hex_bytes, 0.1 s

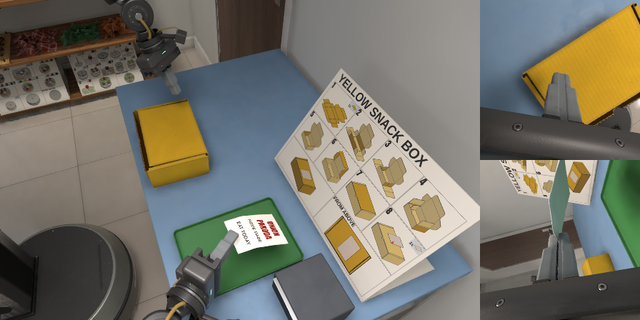R -17 585 292, 50 12 86, -6 99 -10, 0. L -175 572 722, 31 94 -15, -43 0 -90, 0. Base. Camera 1528, 0 77 64, 100 0 0

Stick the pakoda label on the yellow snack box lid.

6FC7F9885800800800FFF800800800800800800FFF800800800
